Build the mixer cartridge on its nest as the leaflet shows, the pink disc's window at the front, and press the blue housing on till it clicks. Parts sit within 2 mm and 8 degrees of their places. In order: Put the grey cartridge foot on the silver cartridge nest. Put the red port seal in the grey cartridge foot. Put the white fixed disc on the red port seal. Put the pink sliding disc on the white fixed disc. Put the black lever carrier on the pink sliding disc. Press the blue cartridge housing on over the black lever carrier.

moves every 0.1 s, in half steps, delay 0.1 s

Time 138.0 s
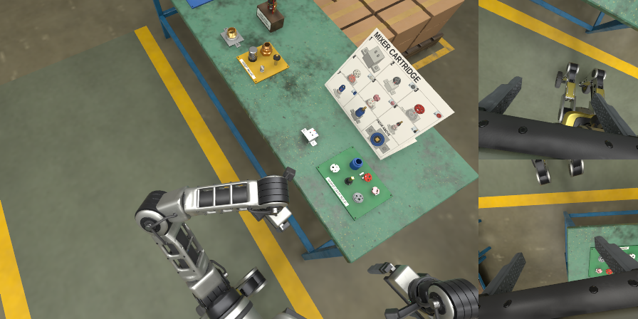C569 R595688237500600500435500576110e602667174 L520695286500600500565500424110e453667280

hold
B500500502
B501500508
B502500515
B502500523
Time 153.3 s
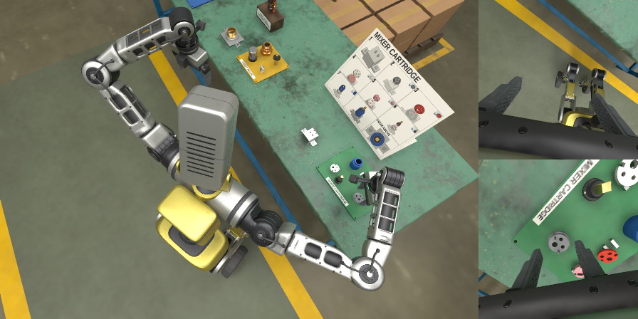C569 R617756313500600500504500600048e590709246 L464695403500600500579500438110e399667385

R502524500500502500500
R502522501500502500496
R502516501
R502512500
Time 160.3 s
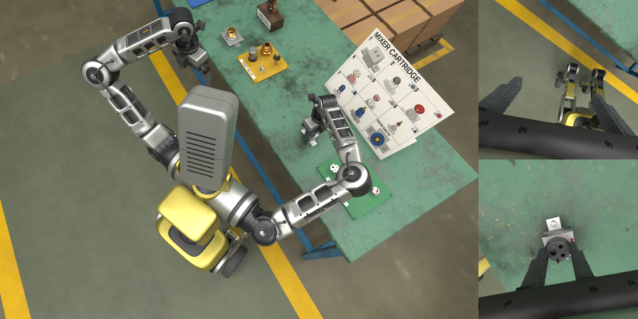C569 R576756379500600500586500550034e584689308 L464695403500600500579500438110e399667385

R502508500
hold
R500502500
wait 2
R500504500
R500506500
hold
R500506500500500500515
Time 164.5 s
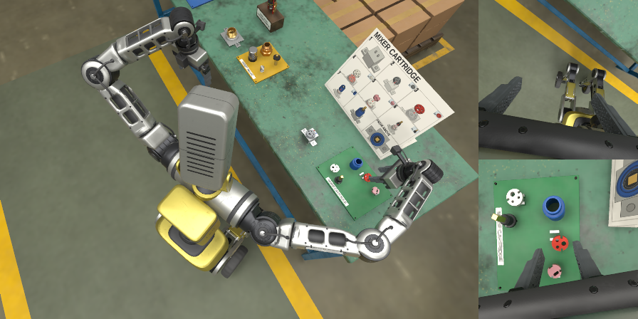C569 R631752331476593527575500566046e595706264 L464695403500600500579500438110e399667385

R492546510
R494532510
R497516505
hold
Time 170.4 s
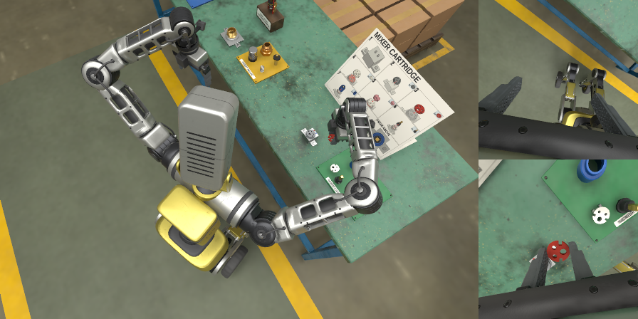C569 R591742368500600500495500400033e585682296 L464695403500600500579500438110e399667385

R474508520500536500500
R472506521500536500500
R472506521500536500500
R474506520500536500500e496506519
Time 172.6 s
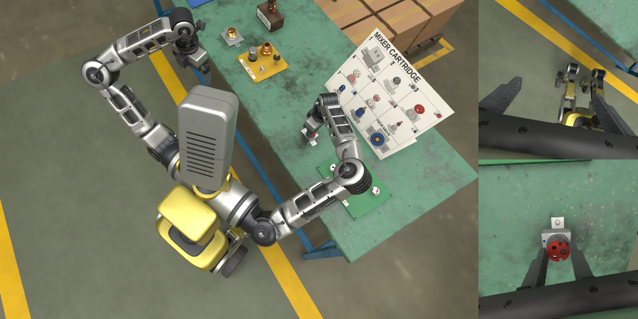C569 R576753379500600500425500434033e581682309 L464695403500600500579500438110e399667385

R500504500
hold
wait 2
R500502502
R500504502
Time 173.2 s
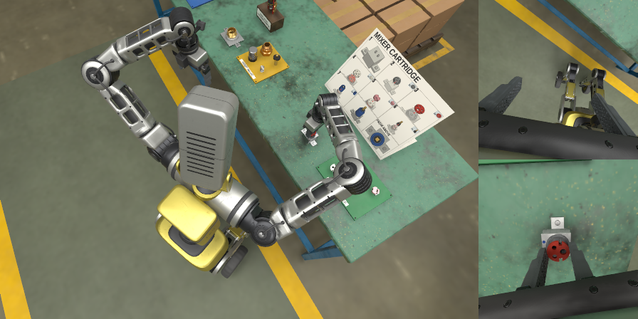C569 R576754379500600500425500434033e581683309 L464695403500600500579500438110e399667385

R500506502
R500506502
R500504500
R500504500
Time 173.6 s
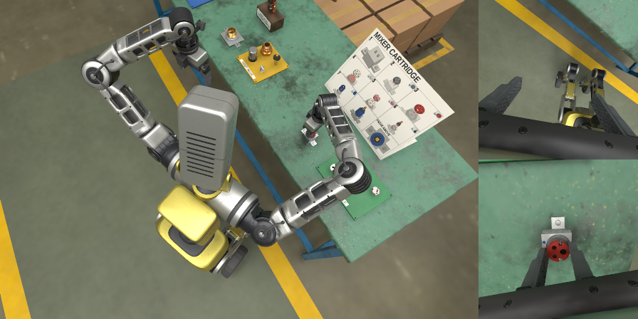C569 R576755379500600500425500434033e581683309 L464695403500600500579500438110e399667385

R500506500
R498506500
R500504498
R500504498
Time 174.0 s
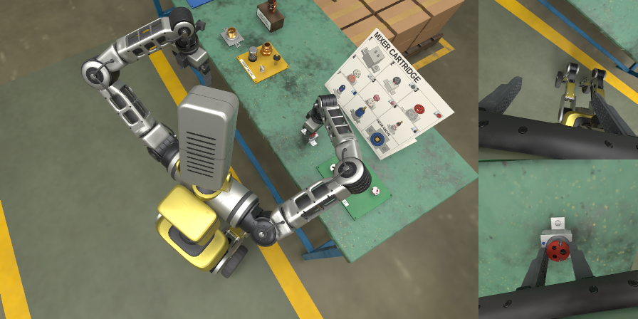C569 R576756379500600500425500434033e581684309 L464695403500600500579500438110e399667385

hold
hold
R500502500500500500515
R500502500500500500513
hold
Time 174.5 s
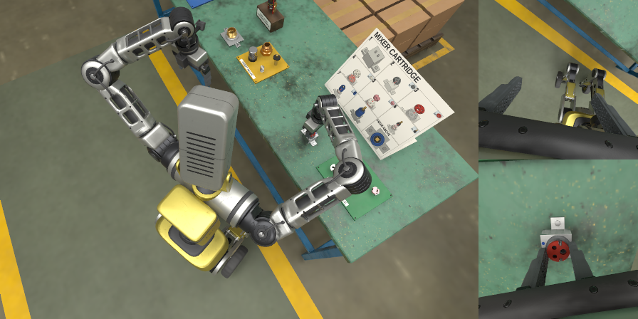C569 R576756379500600500425500434048e581684309 L464695403500600500579500438110e399667385

hold
R500498500
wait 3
R500488500
R500476498500498500500
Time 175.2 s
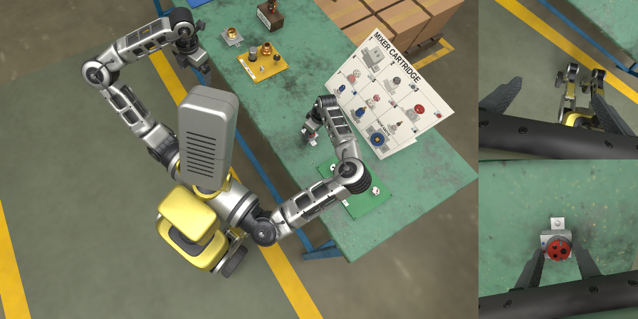C569 R576756379500600500425500434046e581683309 L464695403500600500579500438110e399667385

R503470493500490500500
R506470488500482500500
R508476484498474500500
R512480483498466500500
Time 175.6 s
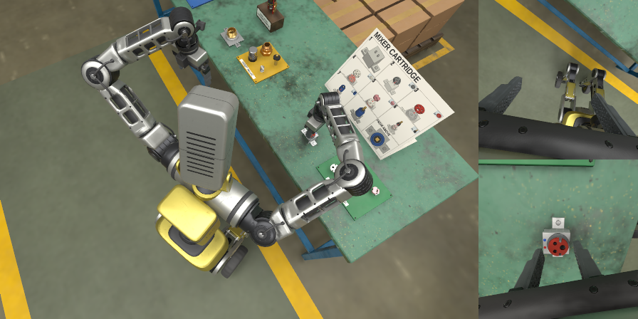C569 R577749377500600500432500427046e581682306 L464695403500600500579500438110e399667385

R512486481500464500500
R513488476500464500500
R515494476500464500500
R515500476500464500500
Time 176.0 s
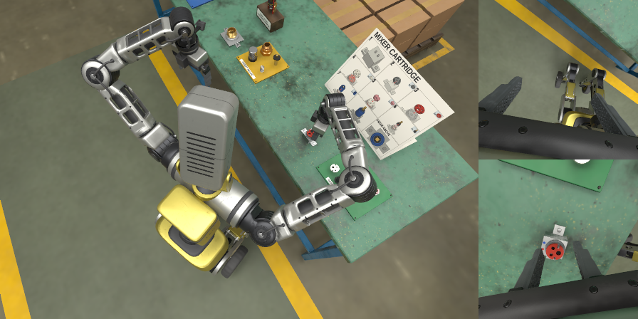C569 R580746373500600500455500411046e584682300 L464695403500600500579500438110e399667385

R516502474500464500500
R516502474500464500500
R517502476500464500500e509502475
R517500476500464500500
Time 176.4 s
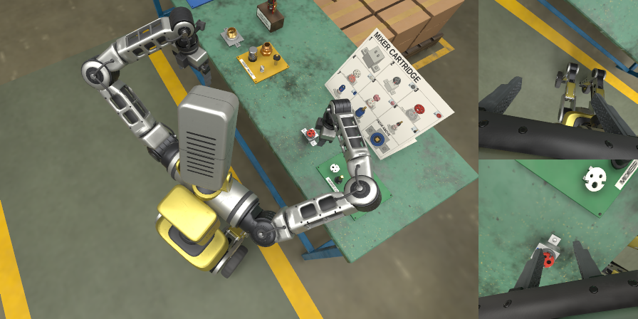C569 R583747367500600500481500402046e587684295 L464695403500600500579500438110e399667385

R514500474500464500500
R514500474500464500500
R514500474500464500500
R516500474500464498500
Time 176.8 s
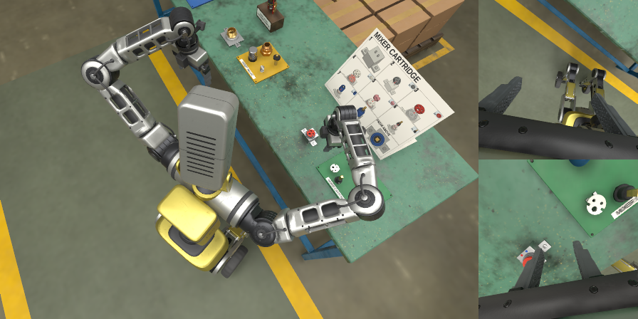C569 R587747361500600500509500400046e589686288 L464695403500600500579500438110e399667385

R517502476500464500500
R515502476500464500500
R514502474498464500500
R514502474498464500500
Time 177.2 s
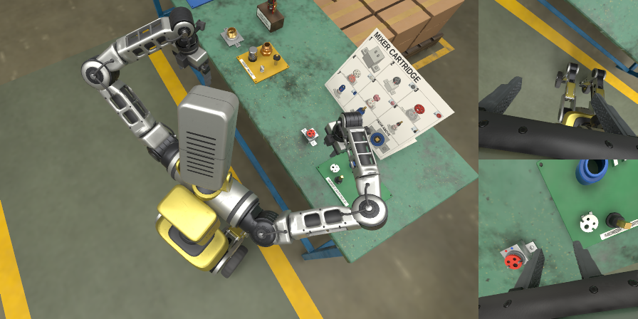C569 R590747356500600500537500407046e591688283 L464695403500600500579500438110e399667385

R514504474500464500500
R516502474500464500500
R516502474500464500500
R516504474500464500500
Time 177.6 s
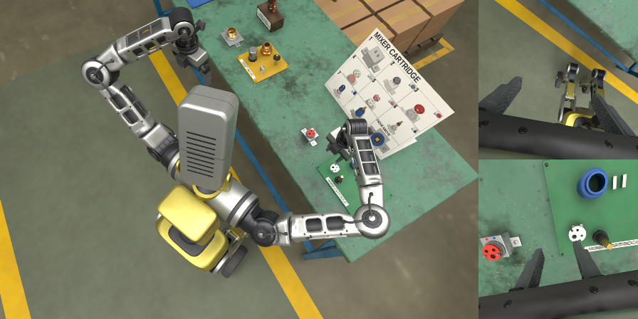C569 R594747350500600500561500421046e593692277 L464695403500600500579500438110e399667385

R514516474500464500500e502510475
R513528476500464500500
R512536481500468500500
R509538486500474500500
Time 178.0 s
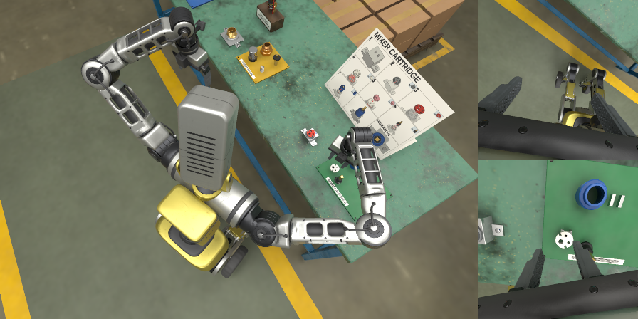C569 R597752344500600500581500441046e593695272 L464695403500600500579500438110e399667385

R504534491500484500500
R501526498
R502516501
hold
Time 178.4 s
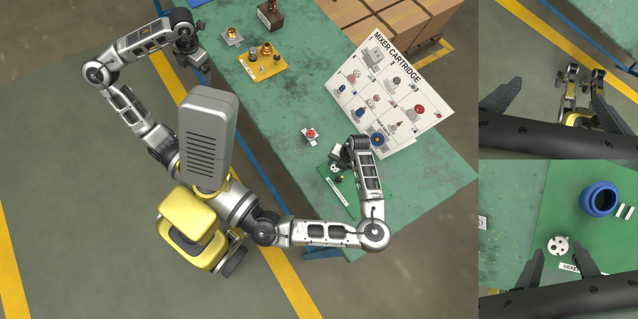C569 R598759343500600500586500449046e594698271 L464695403500600500579500438110e399667385

hold
hold
R500502498
R500504498
R498508499
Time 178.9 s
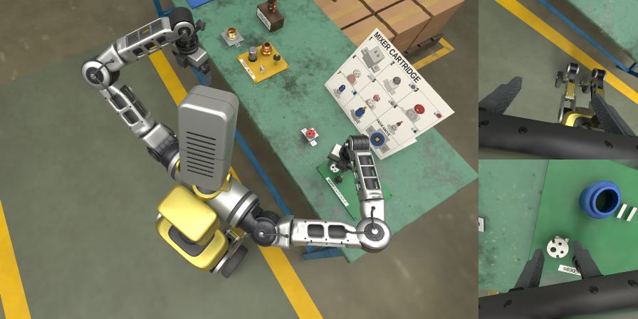C569 R598759343500600500586500449046e594698271 L464695403500600500579500438110e399667385

R496512501
R498510499
R500508498
hold
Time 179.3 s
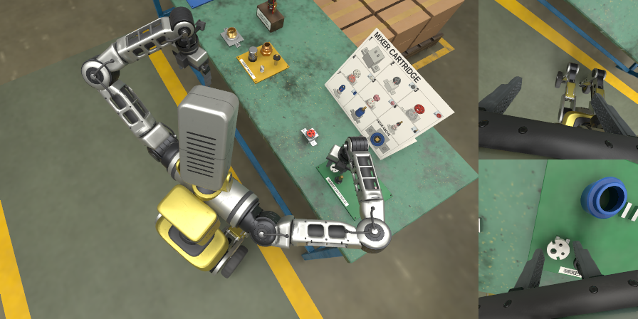C569 R597761342500600500586500449046e595699271 L464695403500600500579500438110e399667385

hold
R500500500500500498494
hold
R500498500500500500494
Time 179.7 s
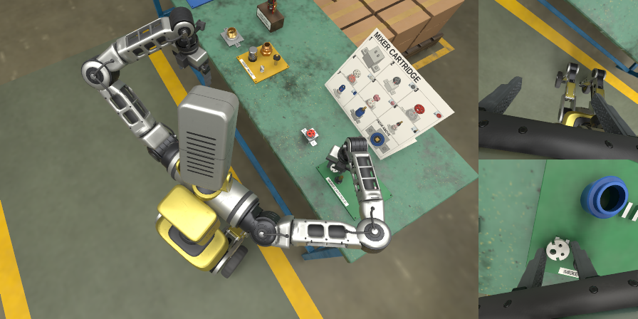C569 R597762342500600500586500449040e595699271 L464695403500600500579500438110e399667385

hold
R500500500500500500494
hold
R500500500500500500494
hold
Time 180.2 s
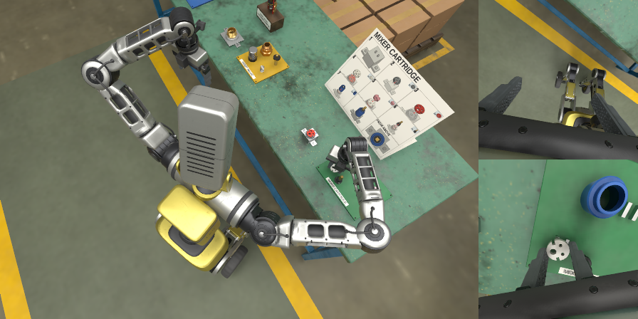C569 R597762342500600500586500449033e595699271 L464695403500600500579500438110e399667385

hold
R500490500
R500480500
R496468507500494500500
R491462512500486500500
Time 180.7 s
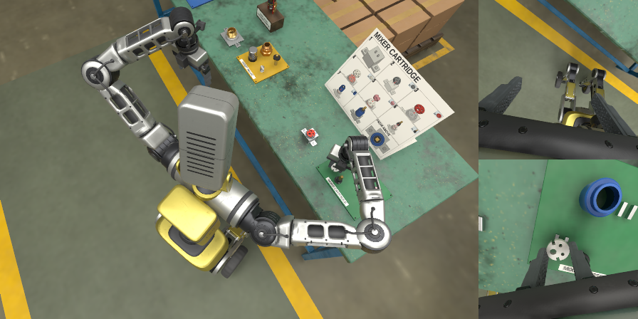C569 R597757343500600500587500451033e594697271 L464695403500600500579500438110e399667385

R486462520500478500500
R486464526500474500500
R481474531498470500500
R478484538500468500500e495482538
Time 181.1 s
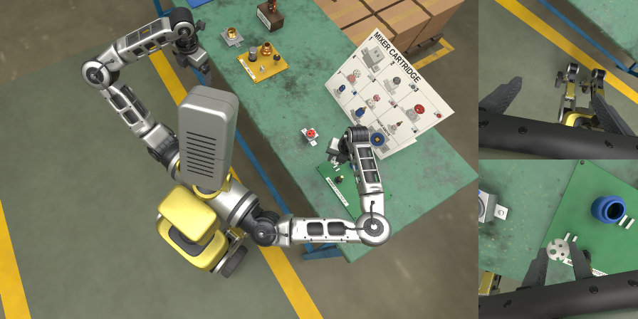C569 R594750348500600500595500469033e593694276 L464695403500600500579500438110e399667385

R477492540500466500500e493484541
R477494540500466500500
R477496540500466500500
R477496542502464500500
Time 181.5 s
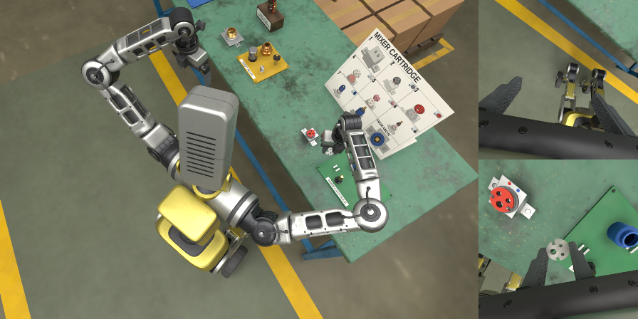C569 R588748358500600500600500495033e592691286 L464695403500600500579500438110e399667385

R477496542500464502500
R475496541500466502500
R475496541500466500500
R477496540502466500500
